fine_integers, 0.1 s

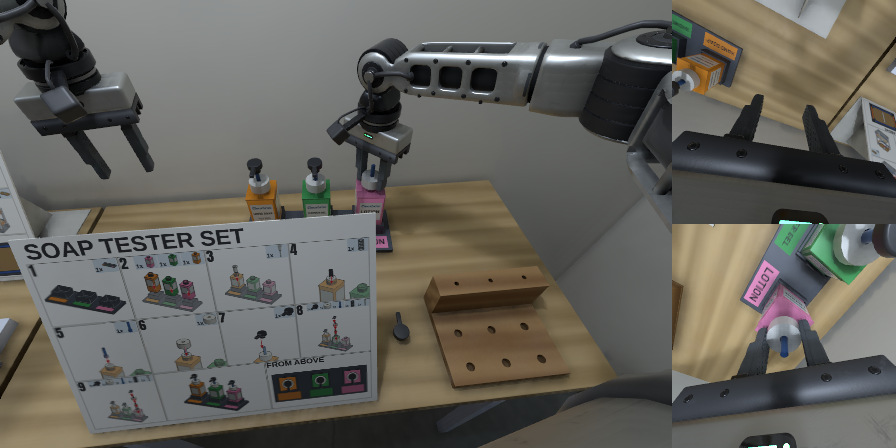R 534 -226 146, 0 0 -100, 84 54 0, 37. L 555 168 253, 0 0 -100, 2 100 0, 50. Base. Head -17 49. Camera 114 -23 536, 63 -20 -75, -30 -96 0
53366,-22616,14632,-15016,-27585,34,3682,55530,16803,25261,257,31403,-2,5015,0,0,0,-3009,8501

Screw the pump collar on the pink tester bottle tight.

53413,-22632,14551,-20929,-23398,-34,3085,55554,16804,25227,260,31408,-2,5014,1,-4,-4,-3003,8501
